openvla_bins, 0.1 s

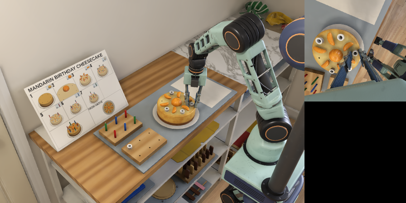R 184 5 1415, -1 76 65, 99 9 -10, 26. Base. Camera 1016, 1 -76 -65

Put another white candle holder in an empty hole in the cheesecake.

128 124 125 128 128 128 48 128 128 128
